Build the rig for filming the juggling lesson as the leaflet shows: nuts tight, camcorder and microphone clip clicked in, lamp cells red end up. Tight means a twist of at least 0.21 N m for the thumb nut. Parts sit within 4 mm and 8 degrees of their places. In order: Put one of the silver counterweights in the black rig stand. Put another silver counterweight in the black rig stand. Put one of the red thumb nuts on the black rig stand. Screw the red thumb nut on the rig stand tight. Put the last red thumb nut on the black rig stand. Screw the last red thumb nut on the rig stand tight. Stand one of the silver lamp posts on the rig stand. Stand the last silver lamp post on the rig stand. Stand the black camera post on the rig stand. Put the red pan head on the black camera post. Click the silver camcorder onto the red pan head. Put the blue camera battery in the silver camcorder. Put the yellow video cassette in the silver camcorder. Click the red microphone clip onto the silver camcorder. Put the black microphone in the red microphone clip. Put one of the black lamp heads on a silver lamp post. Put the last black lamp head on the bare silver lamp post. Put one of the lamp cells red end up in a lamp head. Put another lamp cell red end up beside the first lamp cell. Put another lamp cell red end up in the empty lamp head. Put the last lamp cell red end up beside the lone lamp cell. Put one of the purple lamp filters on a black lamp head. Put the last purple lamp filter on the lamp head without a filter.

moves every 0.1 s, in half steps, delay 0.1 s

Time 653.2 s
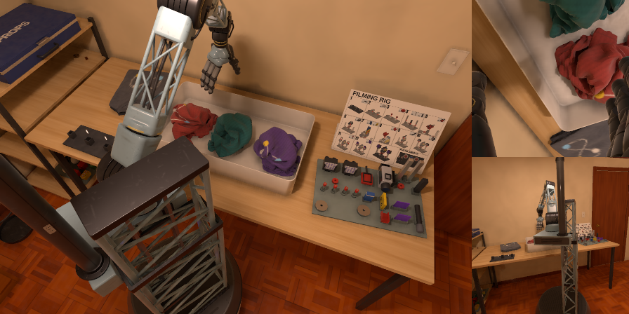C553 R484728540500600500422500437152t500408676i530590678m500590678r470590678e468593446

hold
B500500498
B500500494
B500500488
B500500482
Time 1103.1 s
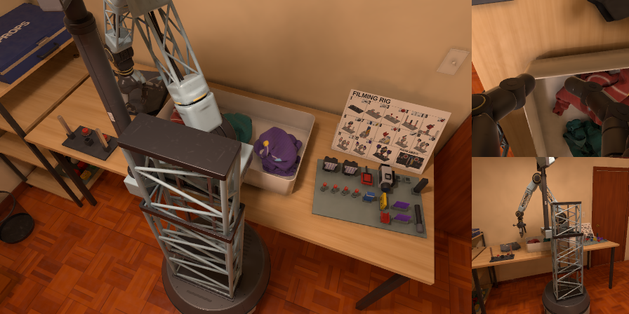C553 R395737509500600503556497582035t500469676i530622659m500528678r470625657e439576454

R696494576499556497500
R696494563499556497500
R702494546501558498500
R710492529501558498500
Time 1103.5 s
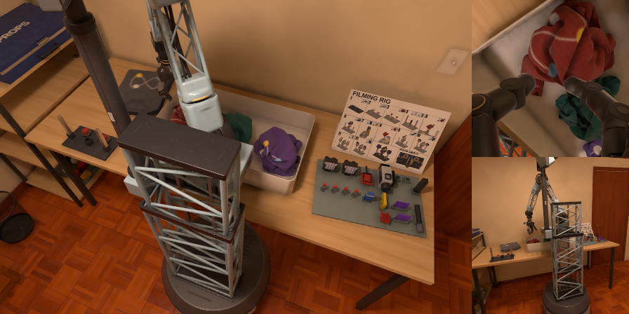C553 R435737525501600502584498554035t500469676i530622659m500528678r470625657e454573459

R711496508501556498500
R706502490501556498500
R701504470499556497500
R697502454499556497500
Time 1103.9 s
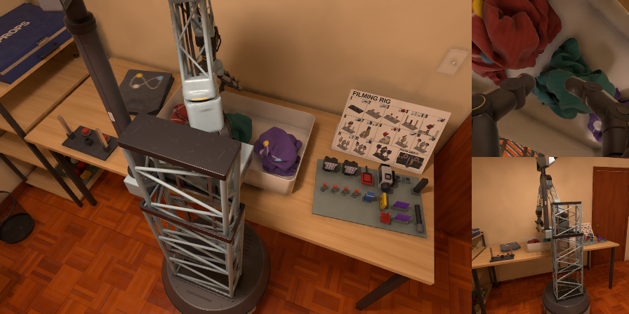C553 R478736527501600502599499516035t500469676i530622659m500528678r470625657e468572461

R691498443499554497500
R684496431501554498500
R678496424501552498500
R673500421498552499500
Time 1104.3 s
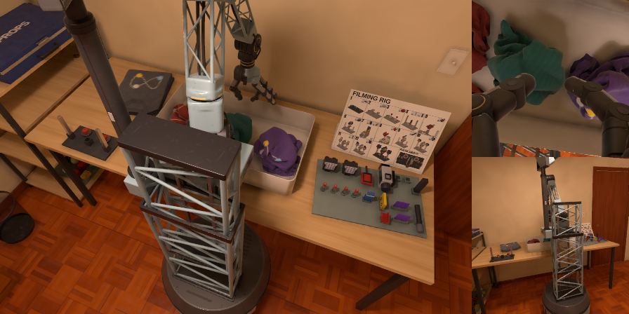C553 R517736516501600501597499477035t500469676i530622659m500528678r470625657e482571460

R670502422498552499500
R670502424499552497500
R672500423499552497500
R678496421498552499500
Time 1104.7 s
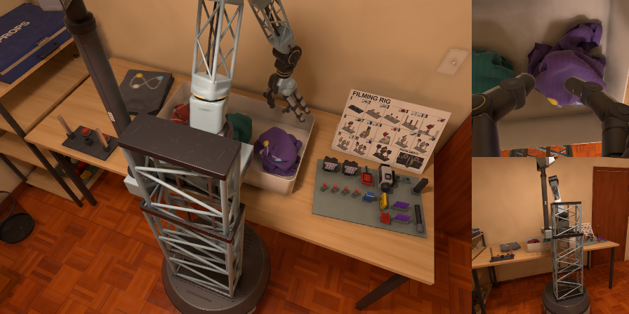C553 R552736499501600500582500443035t500469676i530622659m500528678r470625657e497573460

R683494419498552499500
R681498414499552497500
R678502410499552497500
R679500408499554497500
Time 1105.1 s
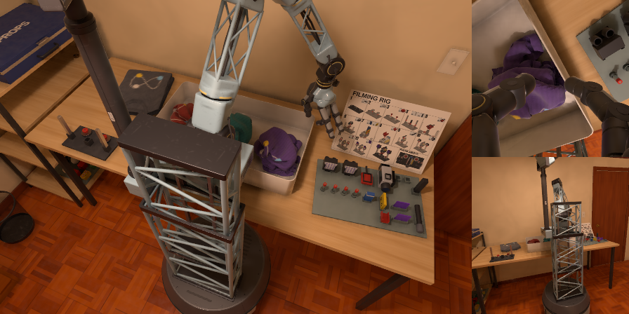C553 R589735482500600500555500417035t500469676i530622659m500528678r470625657e514579464

R684496408501554498500
R685496409501556498500
R685500409501556498500
R685504411501556498500
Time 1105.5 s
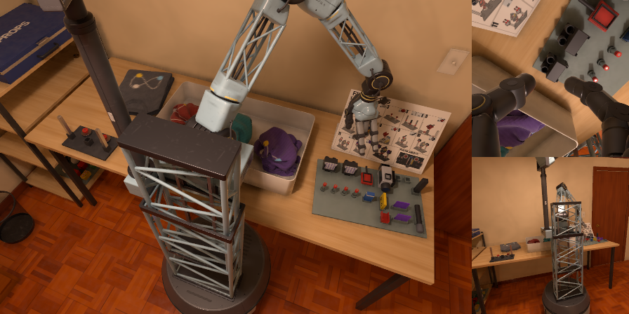C553 R626735463500600500519500402035t500469676i530622659m500528678r470625657e538592467

R678504410501554498500
R667504416499542497500
R653502425500528496500
R643506433502516496500
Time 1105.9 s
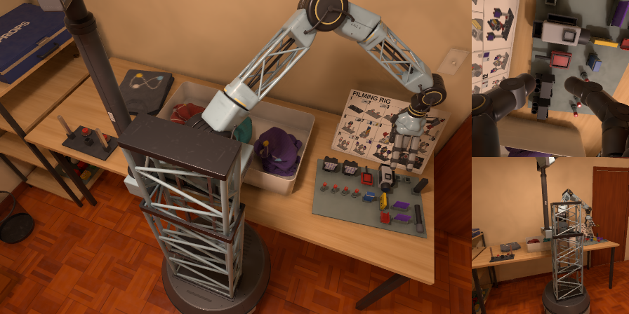C553 R662735444499600499483499402035t500469676i530622659m500528678r470625657e563611464

R632510437502508496500
R617524441
R588554456
R559580470
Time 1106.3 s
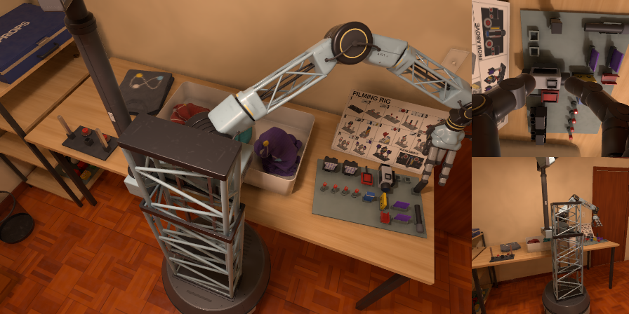C553 R690738430499600499475499403035t500469676i530622659m500528678r470625657e583631452

R531586486
R511576496
R501556503
R498540504
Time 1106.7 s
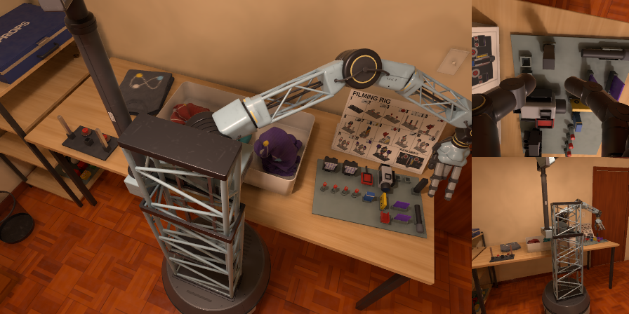C553 R698754426499600500475500403035t500469676i530622659m500528678r470625657e591645446

R499520502
R499506502
hold
hold
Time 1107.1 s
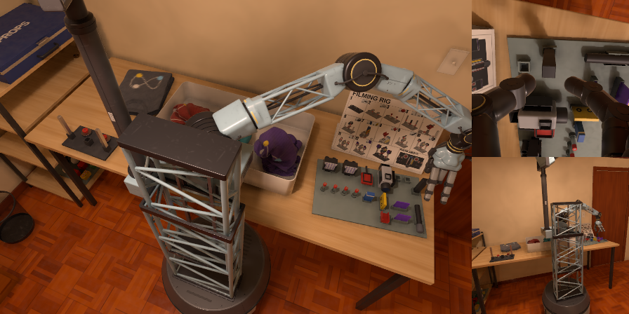C553 R698759426500600500475500403035t500469676i530622659m500528678r470625657e592648446

hold
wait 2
R497500501
hold
hold
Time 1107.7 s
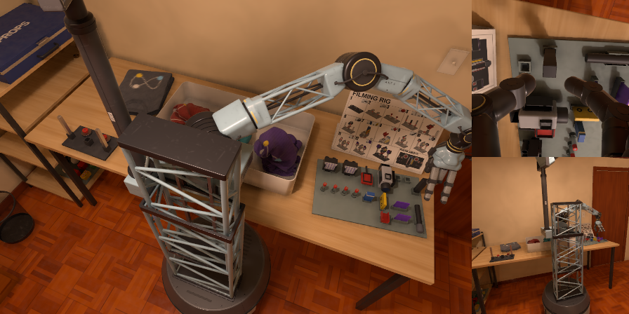C553 R698759426500600500475500403035t500469676i530622659m500528678r470625657e592647446

hold
R500500500
R500506500
R500514500
R501528498
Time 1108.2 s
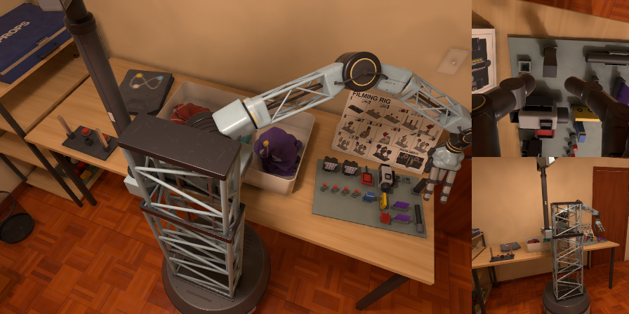C553 R698760426500600500475500403035t500469676i530622659m500528678r470625657e592647446

R503536499
R503540499
R503538499
R501530498
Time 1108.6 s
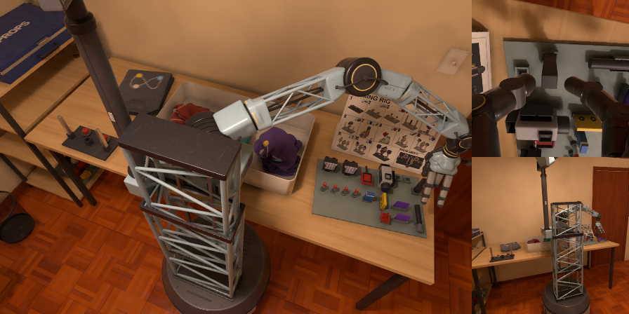C553 R698767426500600500475500403035t500469676i530622659m500528678r470625657e593652446

R501520498
R501510498
hold
hold
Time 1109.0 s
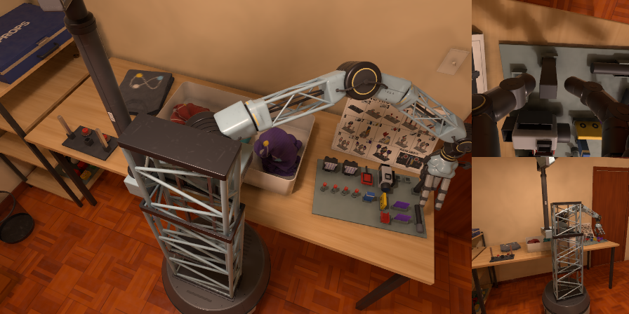C553 R698771425500600500475500403035t500469676i530622659m500528678r470625657e594655445

hold
Rt500504500i500503498m500497500
Rt500505500m500495500
R502500501t500505500
Rt500505500m500495500
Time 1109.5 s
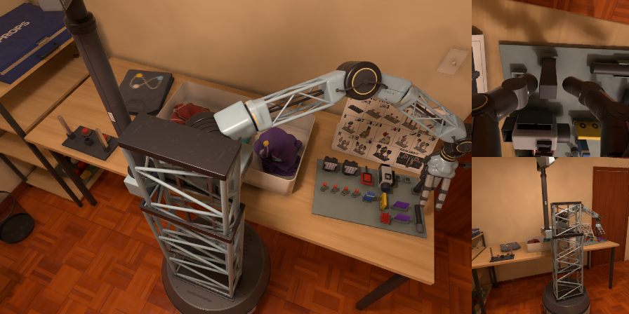C553 R698771425500600500475500403029t500473676i530624658m500525678r470625657e594655445

Rt500505500m500495500
Rt500505500m500495500
Rt500505500m500495500
Rt500505500m500495500
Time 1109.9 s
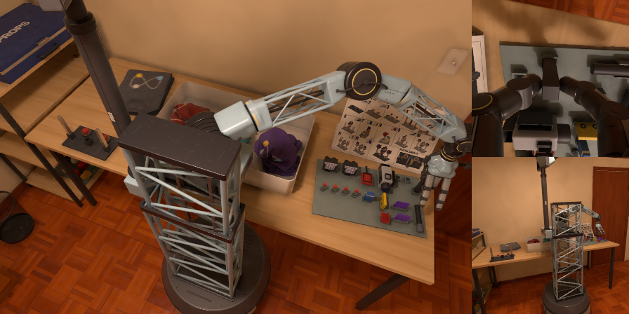C553 R699771426500600500475500403018t500478676i530624657m500520678r470625657e595655445

Rt500503499i500499501m500495498r500499501
Rt500508496i500494505m500487494r500494505
Rt500513494i500493506m500479490r500493506
Rt500514494i500492506m500479491r500492506
Ri500492506r500492506
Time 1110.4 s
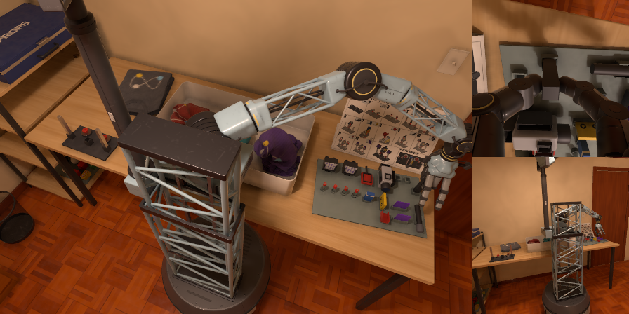C553 R699771426500600500475500403014t500480675i530620661m500518677r470620661e595655445

Ri500492506r500492506
Ri500492505r500492505
Ri500492505r500492505
R498496499i500492505r500492505
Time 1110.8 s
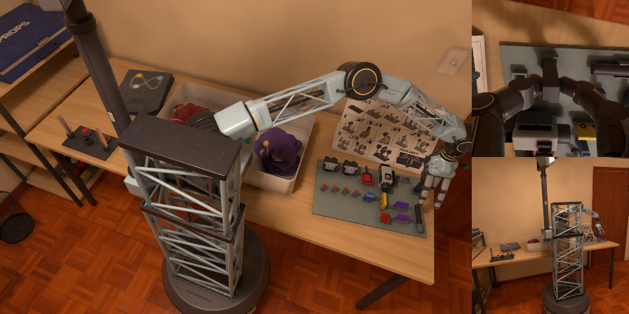C553 R699771426500600500475500403014t500480675i530610668m500518677r470611668e595655445

R500492500i500492505r500492505
R500488500i500492504r500492504
R501484503i500494503r500493503
R501482503i500495502r500495502
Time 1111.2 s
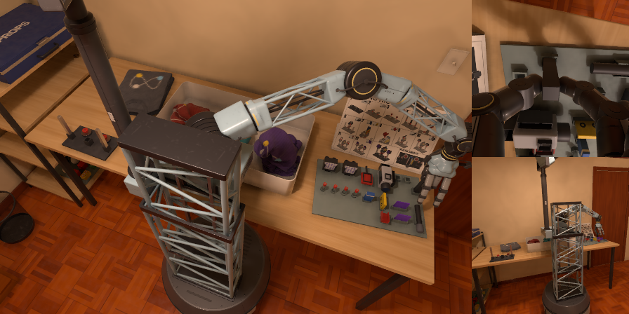C553 R699770425500600500475500403014t500480675i530600674m500518677r470601674e594654445

R499474502
R496466500
R496452498
R495438497
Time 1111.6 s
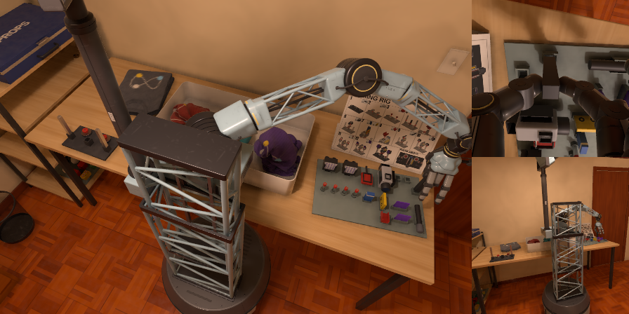C553 R699765426500600500475500403014t500480675i530596676m500518677r470596675e593651445

R496438498e488470506
R498450499
R502470501
hold
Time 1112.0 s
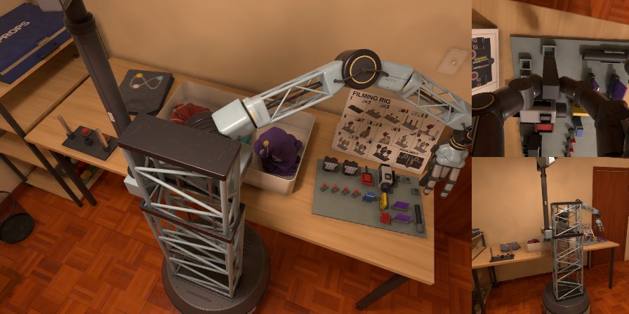C553 R698753426501600500475500403014t500480675i530596676m500518677r470596675e591645446

hold
hold
hold
R500486500
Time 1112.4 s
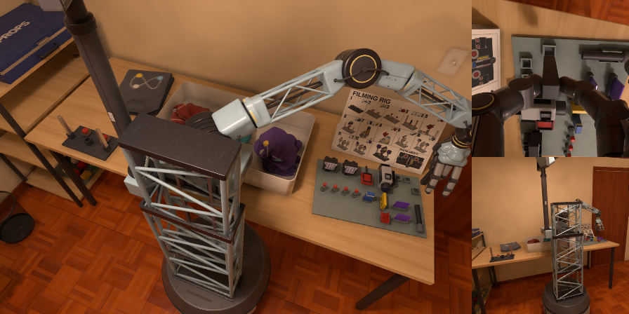C553 R698752425500600500475500403014t500480675i530596676m500518677r470596675e591645446

R501470503
R500446504
R495428506
R479408512
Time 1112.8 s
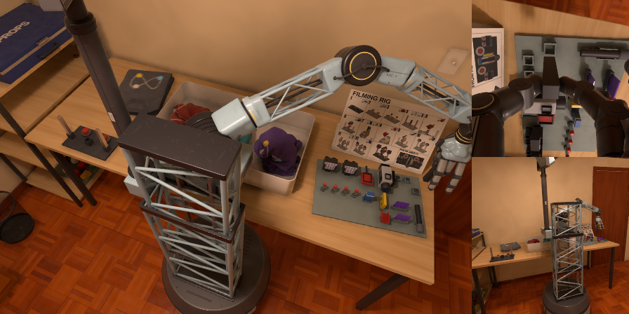C553 R699744426501600500475500403014t500480675i530596676m500518677r470596675e590642446

R459398520
R427414536
R399438549
R378464561499496502500
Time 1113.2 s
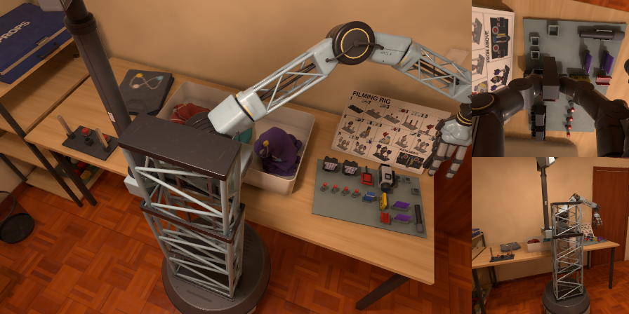C553 R688727431501600500475501403014t500480675i530596676m500518677r470596675e581626450

R362482567499488502500e396406561
R351496571499482502500
R340498581498468504500
R330494592496456503500
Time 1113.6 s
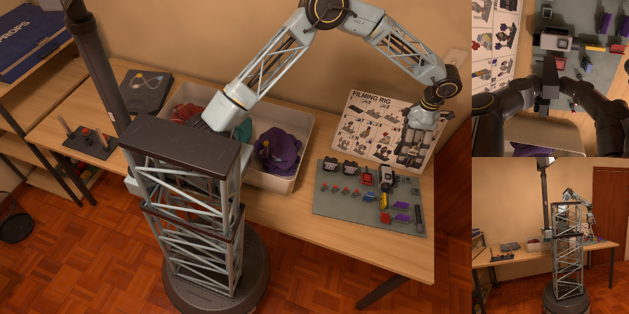C553 R660723445502600501484501401014t500480675i530596676m500518677r470596675e560606462

R321496596496450503500
R314500597499448502500
R316500594499448502500
R319494591498448504500
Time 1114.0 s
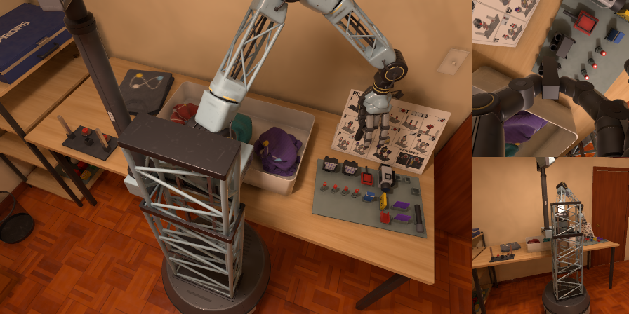C553 R624723464502600500519500402014t500480675i530596676m500518677r470596676e533587464

R324490589496450503500
R330492587499452502500
R331494585499454502500
R330498583499454502500
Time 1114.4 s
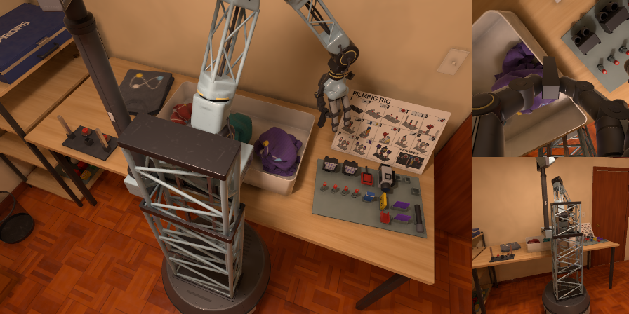C553 R588721482502600500552499414014t500480675i530596676m500517677r470596676e509575459

R327500579499452502500
R323502577499450502500
R322502579499450502500
R321502583499450502500
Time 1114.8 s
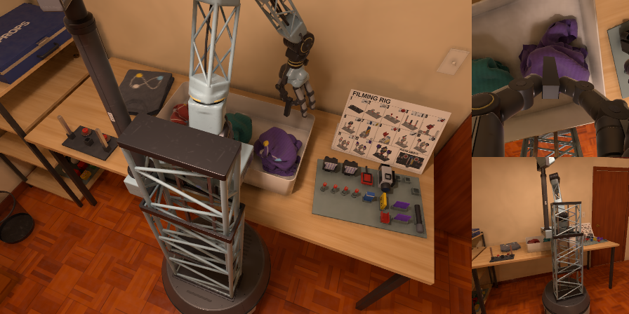C553 R553721499503600499578497437014t500480675i530596676m500517677r470596676e492568450

R316502583499450502500
R308502581499448502500
R300502584501446503500
R295500586501444503500
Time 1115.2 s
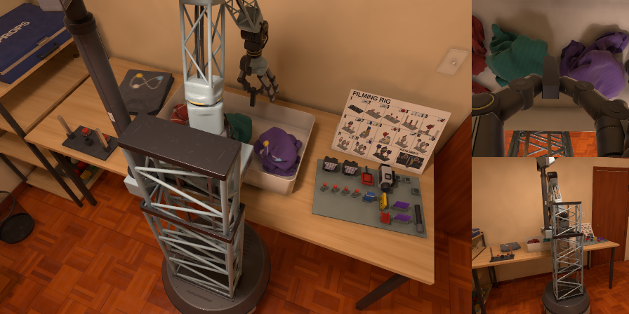C553 R514722516504600499595496469014t500480675i530596676m500517677r470596676e480566447

R290498573501444503500
R285496557501442503500
R277494535501442503500
R271494519501444503500
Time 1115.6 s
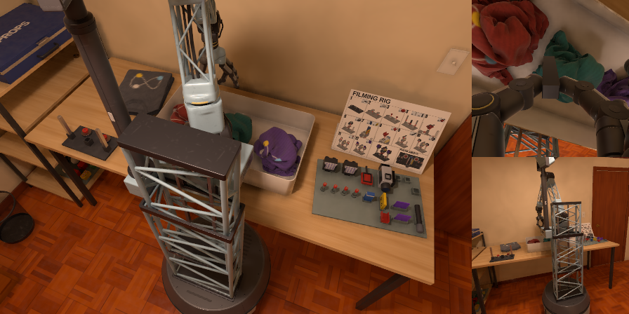C553 R471722529504600500599496509014t500480675i530596676m500517677r470596676e469568450

R271496497501444503500
R273502478501444503500
R278506458499444502500
R283510445499444502500
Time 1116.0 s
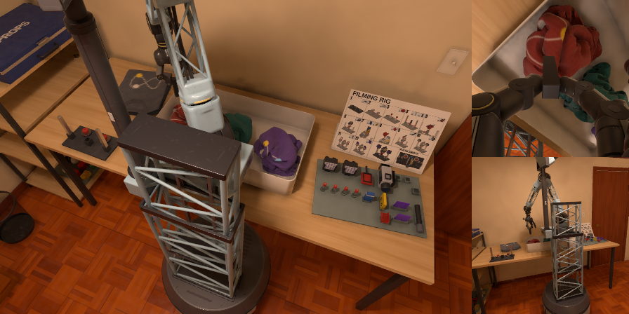C553 R425721528504600502588495547014t500480675i530596676m500517677r470596676e456570451

R283510434501444503500
R286508429500442504500
R291506427498442504500
R297506429499446502500
